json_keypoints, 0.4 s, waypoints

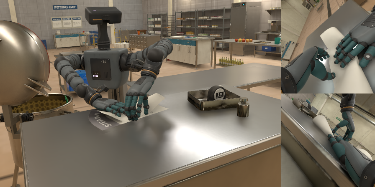R 506 279 1113, 13 48 -87, 30 82 49, 30, tips 57 104 73, 26 143 97, 5 154 102, -17 145 97, -39 123 86. L 566 378 1185, 6 9 -99, -90 44 -2, 61, tips 15 -9 125, 21 -84 125, 4 -85 125, -13 -85 122, -27 -86 110. Camera 1368 670 1509, -91 -32 -28, -32 95 -4
{"right": {"points": [490.9, 222.2, 1217.6, 498.5, 259.0, 1101.0, 513.3, 299.6, 1125.4], "thumb": [56.7, 103.7, 73.4], "index": [26.5, 143.0, 97.1], "middle": [4.5, 153.5, 101.8], "ring": [-17.3, 145.1, 97.0], "little": [-39.5, 122.5, 85.6]}, "left": {"points": [558.9, 367.4, 1304.8, 530.1, 395.8, 1184.8, 602.4, 360.2, 1186.1], "thumb": [14.8, -8.7, 124.9], "index": [20.9, -84.0, 125.2], "middle": [3.9, -84.7, 125.1], "ring": [-12.8, -85.3, 121.9], "little": [-27.4, -86.5, 109.6]}}

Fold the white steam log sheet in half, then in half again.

{"right": {"points": [493.2, 227.1, 1216.8, 500.7, 262.5, 1099.7, 515.6, 303.8, 1123.8], "thumb": [57.0, 103.2, 74.5], "index": [26.5, 144.0, 97.1], "middle": [4.8, 152.9, 102.1], "little": [-39.5, 122.5, 85.7]}, "left": {"points": [558.3, 368.1, 1301.7, 529.1, 396.2, 1181.7, 601.9, 360.4, 1183.0], "thumb": [16.8, -8.4, 125.1], "index": [20.7, -84.4, 125.2], "ring": [-12.8, -85.1, 121.9]}}
